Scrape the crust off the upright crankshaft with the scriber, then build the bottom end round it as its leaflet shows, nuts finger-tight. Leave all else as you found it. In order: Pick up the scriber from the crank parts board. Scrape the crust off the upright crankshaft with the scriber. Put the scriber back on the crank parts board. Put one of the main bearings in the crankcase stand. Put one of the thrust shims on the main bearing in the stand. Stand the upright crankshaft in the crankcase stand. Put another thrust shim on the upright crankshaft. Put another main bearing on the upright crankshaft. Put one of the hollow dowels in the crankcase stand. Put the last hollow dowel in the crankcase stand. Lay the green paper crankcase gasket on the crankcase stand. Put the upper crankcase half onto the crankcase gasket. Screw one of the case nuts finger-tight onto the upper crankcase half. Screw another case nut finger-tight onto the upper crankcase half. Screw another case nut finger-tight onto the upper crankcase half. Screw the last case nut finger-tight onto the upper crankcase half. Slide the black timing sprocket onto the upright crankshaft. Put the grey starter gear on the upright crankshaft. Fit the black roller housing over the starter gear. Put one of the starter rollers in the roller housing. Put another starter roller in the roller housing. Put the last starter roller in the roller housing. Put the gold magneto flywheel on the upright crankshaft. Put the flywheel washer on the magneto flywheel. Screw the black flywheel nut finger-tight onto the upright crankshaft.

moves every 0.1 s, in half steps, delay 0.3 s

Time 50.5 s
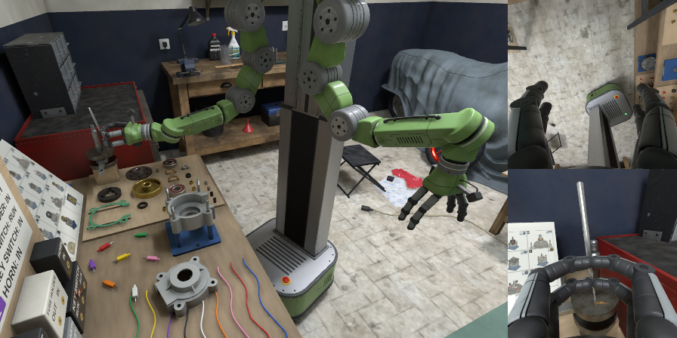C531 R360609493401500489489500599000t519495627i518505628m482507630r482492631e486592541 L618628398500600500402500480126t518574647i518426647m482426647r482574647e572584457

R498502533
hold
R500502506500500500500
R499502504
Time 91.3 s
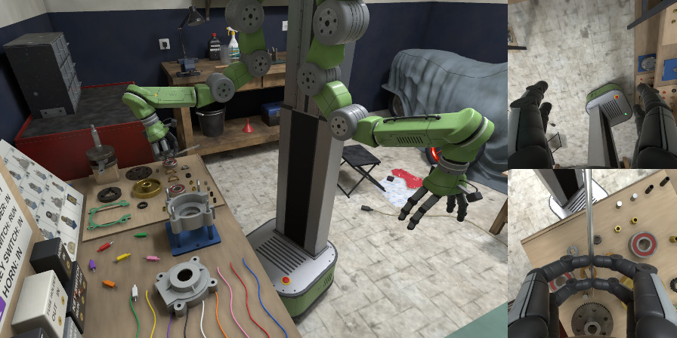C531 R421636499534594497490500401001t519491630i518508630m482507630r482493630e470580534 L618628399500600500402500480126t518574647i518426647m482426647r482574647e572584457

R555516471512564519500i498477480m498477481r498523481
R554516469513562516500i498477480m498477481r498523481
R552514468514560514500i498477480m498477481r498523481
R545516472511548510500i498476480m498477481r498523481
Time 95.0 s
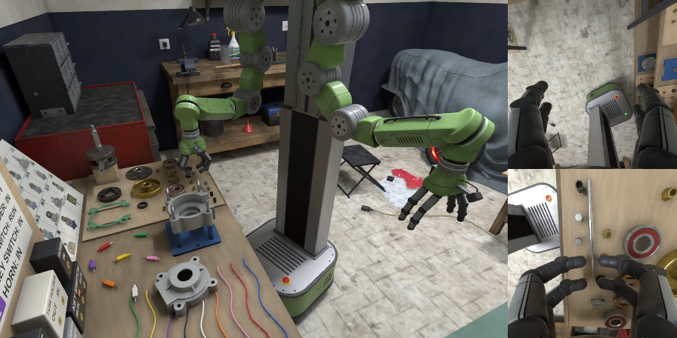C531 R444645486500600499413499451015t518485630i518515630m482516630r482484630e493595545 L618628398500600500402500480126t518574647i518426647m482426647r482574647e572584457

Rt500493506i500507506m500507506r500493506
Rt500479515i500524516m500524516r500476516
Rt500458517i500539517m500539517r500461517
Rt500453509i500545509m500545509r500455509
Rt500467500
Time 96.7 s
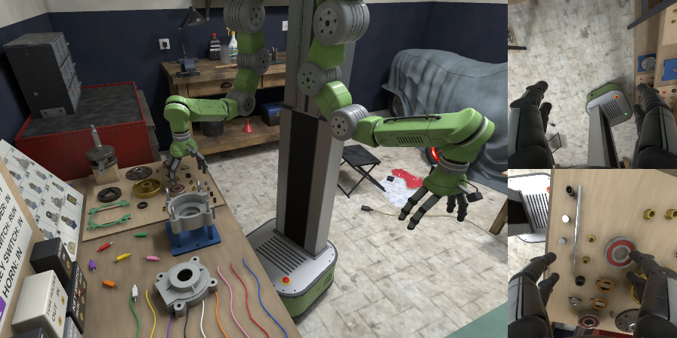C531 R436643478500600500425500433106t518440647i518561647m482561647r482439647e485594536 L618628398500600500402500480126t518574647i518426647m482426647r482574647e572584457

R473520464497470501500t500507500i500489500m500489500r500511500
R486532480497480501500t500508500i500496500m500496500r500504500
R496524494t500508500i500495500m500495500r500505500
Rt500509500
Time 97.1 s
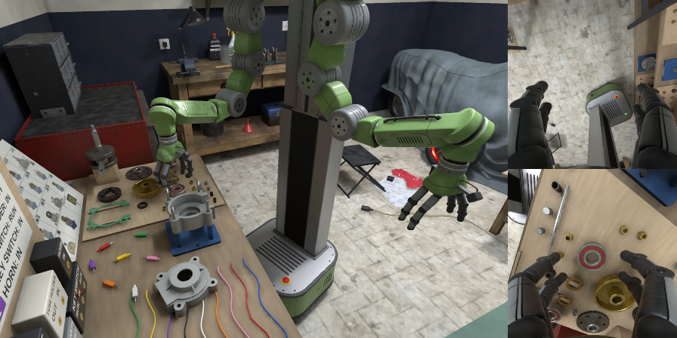C531 R428642468501600500447501415086t518446647i518548647m482548647r482452647e476591526 L618628398500600500402500480126t518574647i518426647m482426647r482574647e572584457

R500500504499500502500t500499499i500495499m500495499r500505499
Rt500506499i500486498m500486498r500515498
R501500503t500491500i500492500m500492500r500490500
Rt500489500i500495501m500495501r500490500
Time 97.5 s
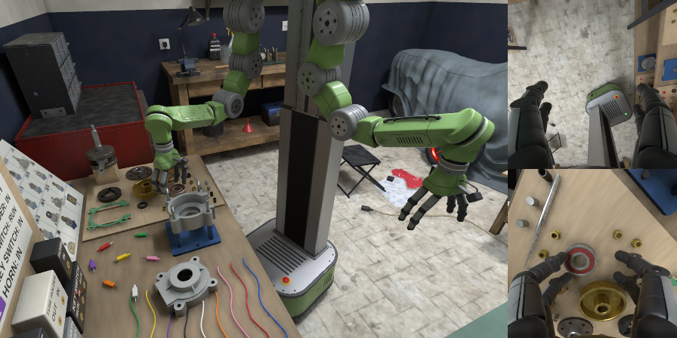C531 R426646464500600500455500411068t518457647i518541647m482541647r482459647e475591524 L618628398500600500402500480126t518574647i518426647m482426647r482574647e572584457

Ri500496502m500496502r500490501
Rt500492500i500495501m500495501r500490500
Rt500494500i500494500m500494500r500490499
Rt500495500i500493499m500493499r500490499
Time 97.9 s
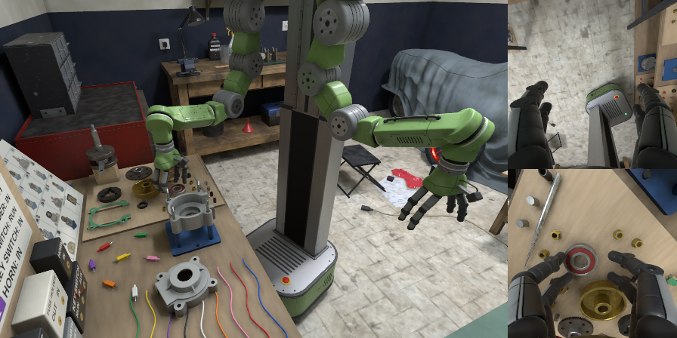C531 R426647465500600500455500411065t518451647i518531646m482531646r482457647e475591524 L618628398500600500402500480126t518574647i518426647m482426647r482574647e572584457

Rt500495500i500493499m500493499r500493499
Rt500495500i500493499m500493499r500495500
Rt500496500i500495500m500495500
Rt500496500r500497500
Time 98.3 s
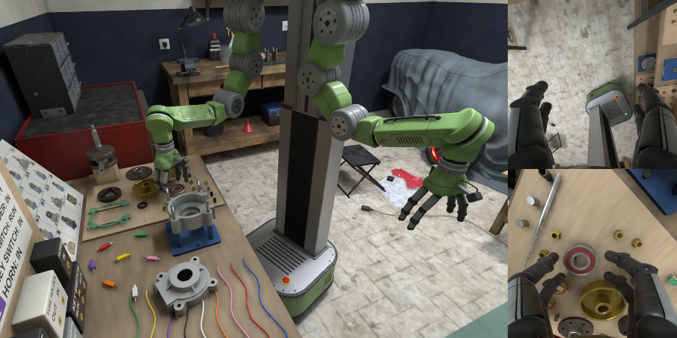C531 R426647465500600500455500411067t518442647i518525647m482525647r482447646e475591524 L618628398500600500402500480126t518574647i518426647m482426647r482574647e572584457

Rr500497500
hold
Rr500497500
R499500502
R499514502
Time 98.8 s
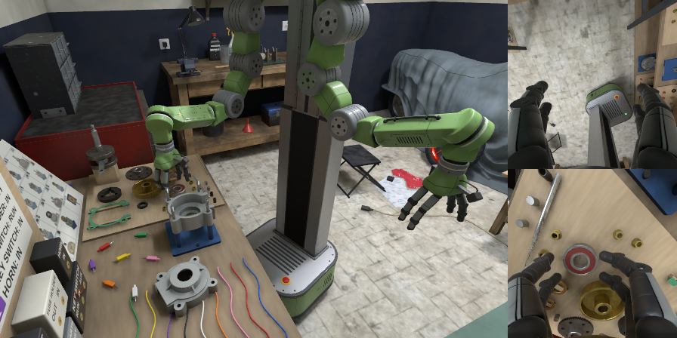C531 R426647465500600500455500411067t518435647i518518647m482518647r482440646e475591524 L618628398500600500402500480126t518574647i518426647m482426647r482574647e572584457

R499526502
R499528502
R499522504
R500514504
hold
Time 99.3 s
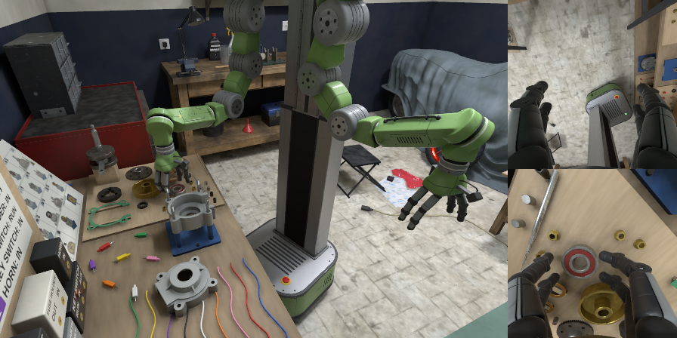C531 R426649465500600500455500411067t518435647i518518647m482518647r482438646e475592524 L618628398500600500402500480126t518574647i518426647m482426647r482574647e572584457

hold
hold
Rt500510501i500495501m500495501r500507501
hold
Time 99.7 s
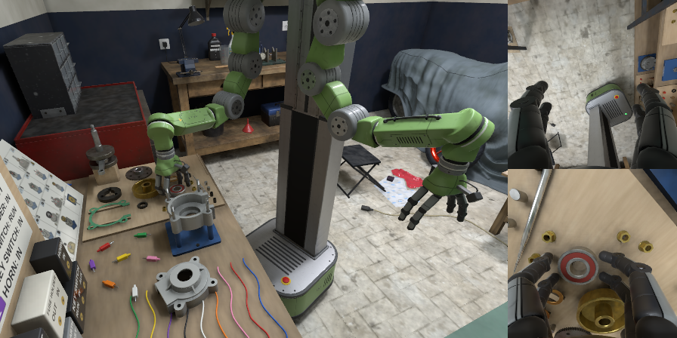C531 R426653465500600500455500411067t518435647i518518647m482518647r482438646e475592524 L618628398500600500402500480126t518574647i518426647m482426647r482574647e572584457

Rt500509500i500495500m500494500
Rt500505499i500495499m500495499r500504500
Rr500503500
Rt501503499i500496499
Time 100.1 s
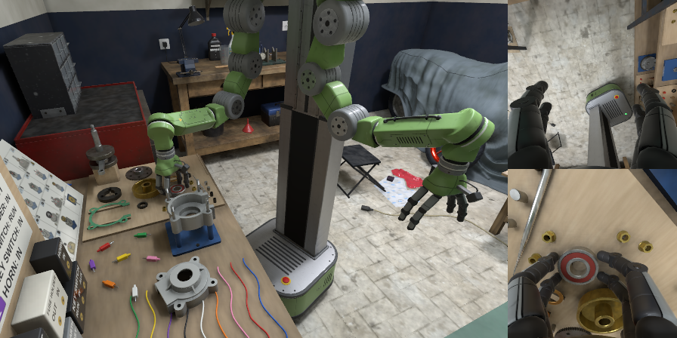C531 R426653465500600500455500411055t518444648i518514648m482514648r482444647e475592524 L618628398500600500402500480126t518574647i518426647m482426647r482574647e572584457

Ri500494498m500496498r500502499
Rt501501500i500492497m500495498r500503499
Rt500500501i500491497m500493497r500503499
Rt499500502i500491497m500493498r500505500
Rt498502502i500492497r500508501
hold
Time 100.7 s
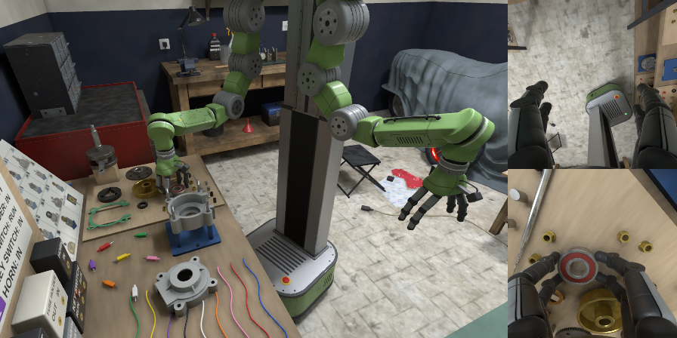C531 R426653465500600500455500411049t519445646i518510647m482510647r482446646e475592524 L618628398500600500402500480126t518574647i518426647m482426647r482574647e572584457

hold
hold
hold
hold
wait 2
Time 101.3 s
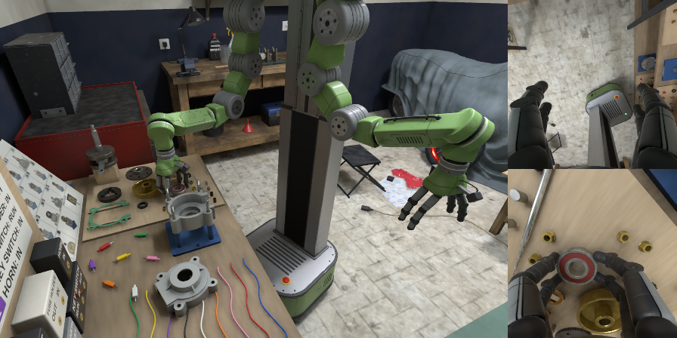C531 R426653465500600500455500411049t518444648i518509647m482509646r482445646e475592524 L618628398500600500402500480126t518574647i518426647m482426647r482574647e572584457

R499496502
R499488502
R499478502
R501466503
R501460503
R500470500
hold
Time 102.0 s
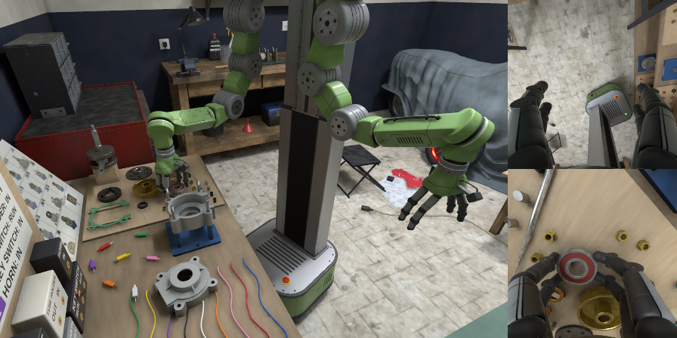C531 R426651465500600500455500411049t518444648i518509647m482509646r482445646e475592524 L618628398500600500402500480126t518574647i518426647m482426647r482574647e572584457

hold
hold
R503474497501482498500
R509448493501464498500
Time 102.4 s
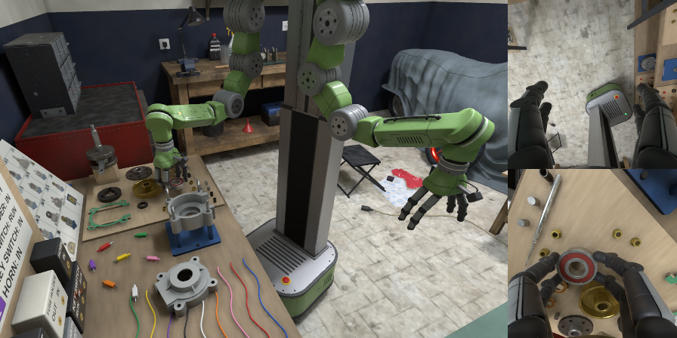C531 R426646465499600500455499411049t518444648i518509647m482509646r482445646e475591524 L618628398500600500402500480126t518574647i518426647m482426647r482574647e572584457

R516434480500448500500e497470486 Le500502500
R523434472500438500500
R528438464500432500500
R531446462500432500500
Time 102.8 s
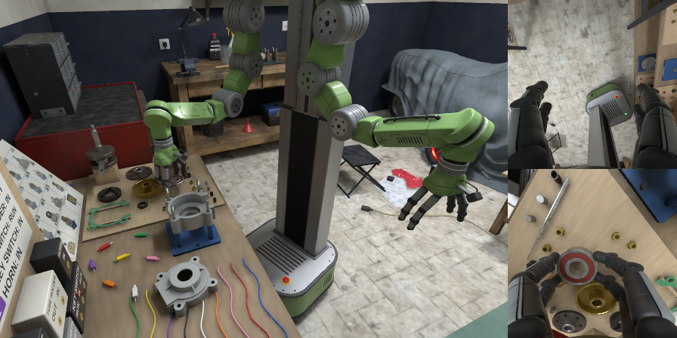C531 R426641464500600500466500406049t518444648i518509647m482509647r482445646e475590523 L618628398500600500402500480126t518574647i518426647m482426647r482574647e572584457

R530450460500432500500
R530454460501432498500
R530460460501432498500
R532462461500432500500
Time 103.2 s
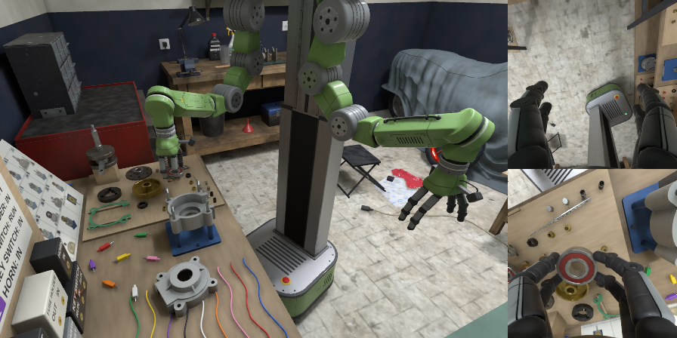C531 R432629457500600500512500401049t518444648i518509647m482509647r482445646e475583519 L618628398500600500402500480126t518574647i518426647m482426647r482574647e572584457

R532464459500432500500
R532466459500432500500
R533470457498432499500
R534474455498432499500
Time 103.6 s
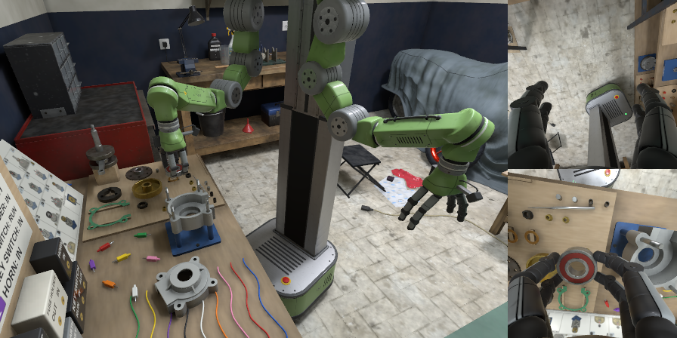C531 R438620448500600500558500418049t518444648i518509647m482509647r482445646e475577513 L618628398500600500402500480126t518574647i518426647m482426647r482574647e572584457

R536478454500432500500
R537482452500432500500
R538490450498432499500
R538500450498432499500
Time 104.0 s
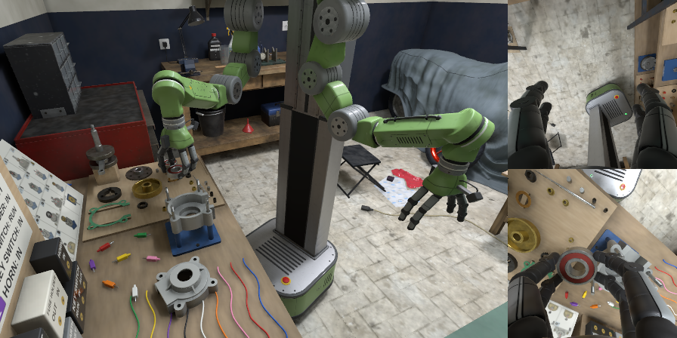C531 R445614438500600500590500456049t518444648i518509647m482509647r482445646e475571506 L618628398500600500402500480126t518574647i518426647m482426647r482574647e572584457

R534522453498434499500e510488467
R528540459498438499500e508496473
R517548477498454499500e506506485
R507542492497472501500
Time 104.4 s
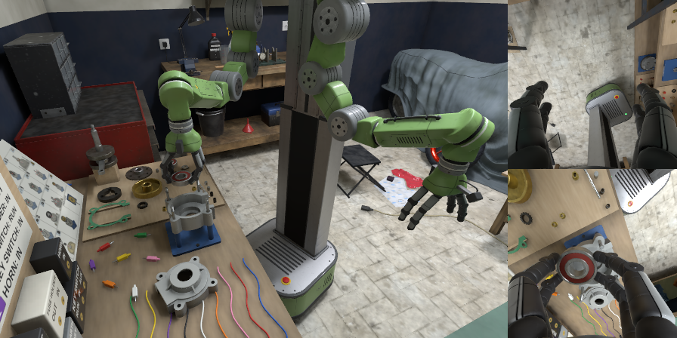C531 R453613427500600501600500504049t518444648i518509647m482509647r482445646e477566498 L618628398500600500402500480126t518574647i518426647m482426647r482574647e572584457

R502526501497488501500
hold
R499498504
hold
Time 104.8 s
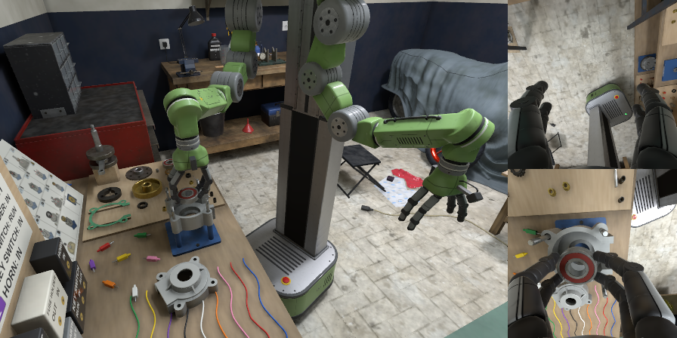C531 R457622420501600501593499538049t518444648i518509647m482509647r482445646e478567494 L618628398500600500402500480126t518574647i518426647m482426647r482574647e572584457

hold
hold
R497512501
R497526501
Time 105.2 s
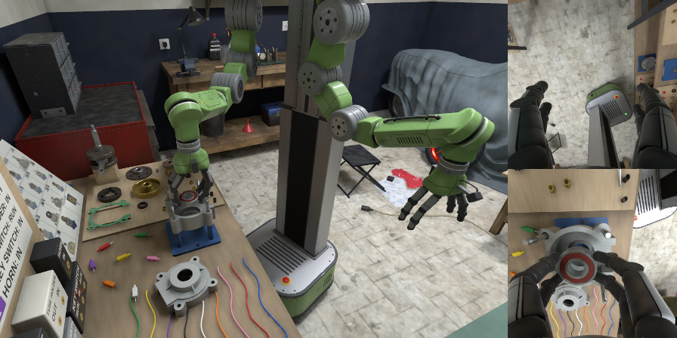C531 R457623421500600500592500539049t518444648i518509647m482509647r482445646e478567495 L618628398500600500402500480126t518574647i518426647m482426647r482574647e572584457

R497532503
R499530504
R501528503
R501522503
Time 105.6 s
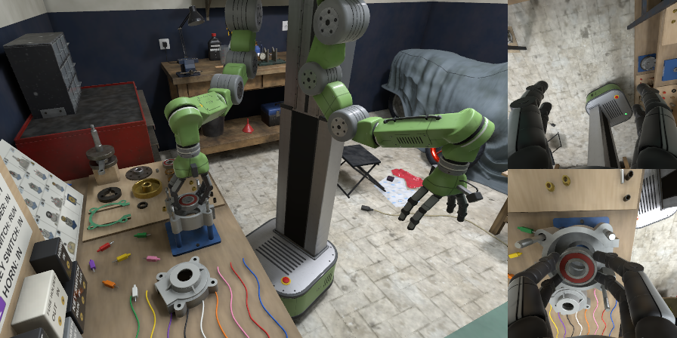C531 R457627420501600500592499539049t518444648i518509647m482509647r482445646e478568494 L618628398500600500402500480126t518574647i518426647m482426647r482574647e572584457

R501510503
hold
hold
R499498502
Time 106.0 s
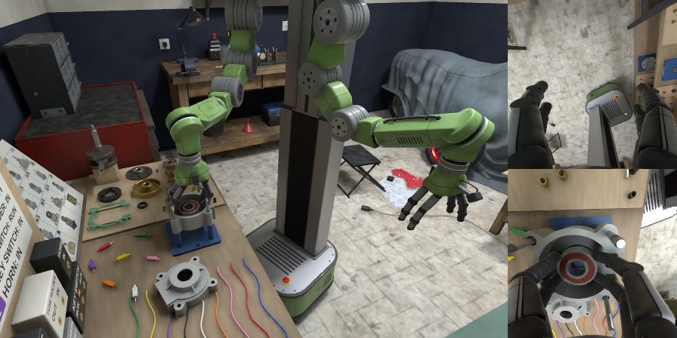C531 R457633420501600500592499539049t518444648i518509647m482509647r482445646e478571495 L618628398500600500402500480126t518574647i518426647m482426647r482574647e572584457

R499502502499498502500
R500508504
R500512504
Rt501504498i500501500m500501500r500503500
Ri500502500m500502500r500505501
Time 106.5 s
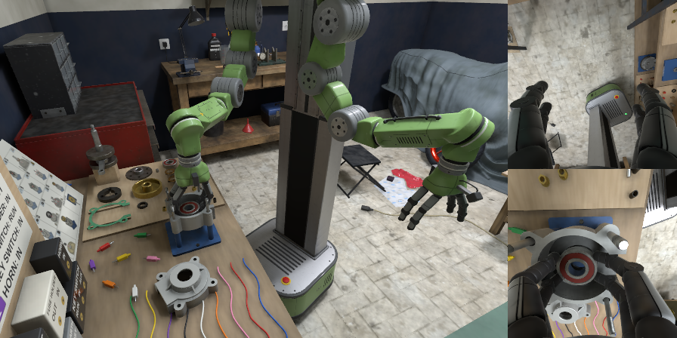C531 R457634420500600500592500540049t518444648i518509647m482509647r482445646e478571495 L618628398500600500402500480126t518574647i518426647m482426647r482574647e572584457

Rt502504497m500503500
Rt501504499
Rt501491499i500504499m500504499r500498500
Rt499491499i500504499m500504499r500495500
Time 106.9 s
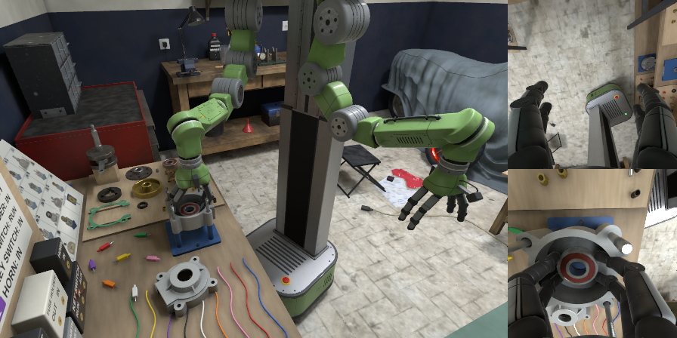C531 R457635420500600500592500540049t519446646i518511647m482511647r482446647e478572495 L618628398500600500402500480126t518574647i518426647m482426647r482574647e572584457

Rt499492499i500504499m500504499r500494499
Rt499496501i500506500m500505501r500492499
R499500502t500498501i500508501m500503501
Rt500499501i500509502m500501501
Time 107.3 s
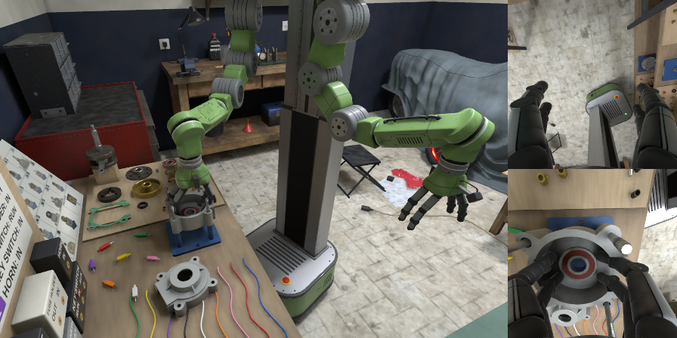C531 R457635420500600500592500540059t519439644i518514646m482515646r482444647e478572495 L618628398500600500402500480126t518574647i518426647m482426647r482574647e572584457

Rt500497500i500506502m500501501r500496498
Ri500501502m500501502r500497498
Rt500496500i500497501r500498498
Rt501494499i500496501
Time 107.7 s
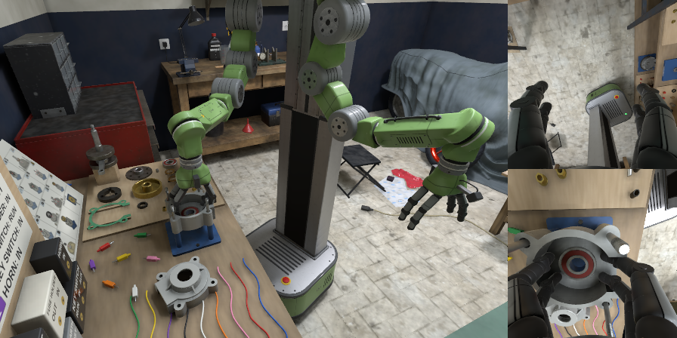C531 R457635420500600500592500540068t519437646i518520646m482517646r482442647e478572495 L618628398500600500402500480126t518574647i518426647m482426647r482574647e572584457

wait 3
R495490502
R495474502
R496456500t500502499i500501499m500500499r500501502
R497444501t499501498i500503499m500500499
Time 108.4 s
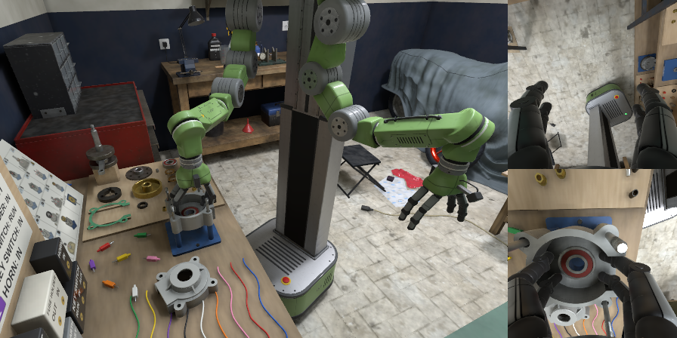C531 R457635421500600500592500540066t519435646i518517648m482516648r482442646e478571495 L618628398500600500402500480126t518574647i518426647m482426647r482574647e572584457

R499446504t499499497i500501499r500502501
R500456504t499500500
R501474503t500502502
Rt500504503
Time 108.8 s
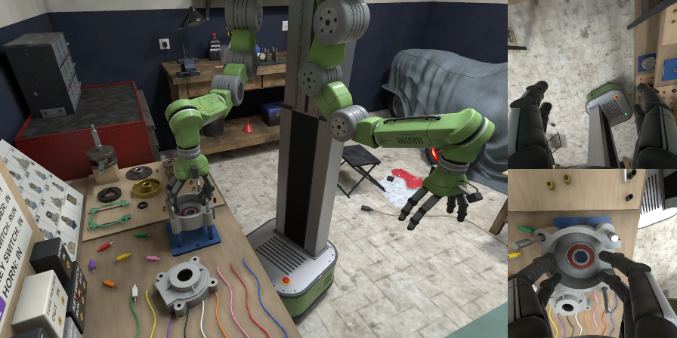C531 R457625420500600500592500540066t518437644i518518647m482517647r482442647e478568495 L618628398500600500402500480126t518574647i518426647m482426647r482574647e572584457

hold
R499498502
R499494504t500511500i500512500m500513500r500503500
R497476509t500516500r500508500
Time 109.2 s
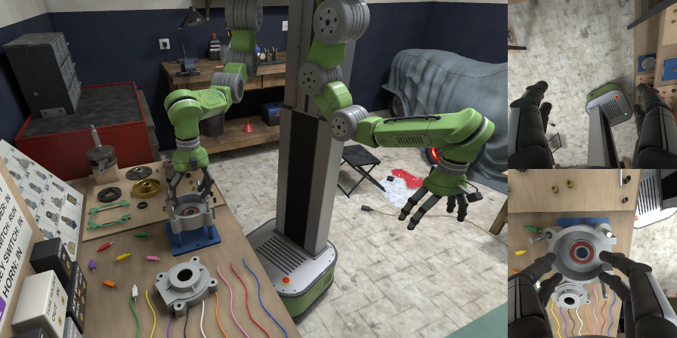C531 R457622420500600500592500540063t518439646i518518647m482517647r482443647e478567495 L618628398500600500402500480126t518574647i518426647m482426647r482574647e572584457

R490458520500498500500t500518500r500512500
R478448541500496500500t500514500r500512500
R466452564501494498500t500512500r500512500
R455470581501492498500t500505500r500512500
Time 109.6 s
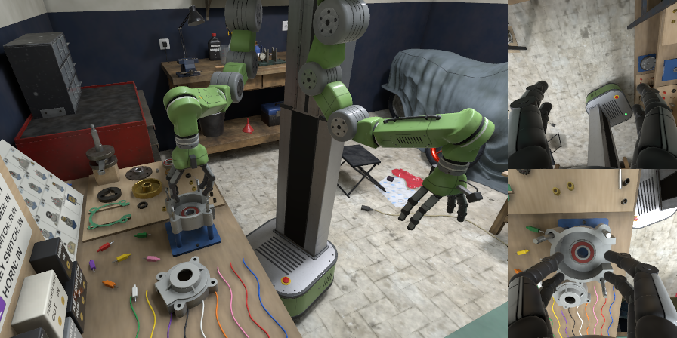C531 R456619421500600500592500540059t518453647i518527647m482528647r482448647e478567495 L618628398500600500402500480126t518574647i518426647m482426647r482574647e572584457

R451488593500490500500t500505500r500512500
R449506596502490501500t500503499i500496499m500496499r500502500
R449516596502490501500t500507499i500491498m500491498r500505499
R450528595503490499500t500502500i500501500m500501500r500504500
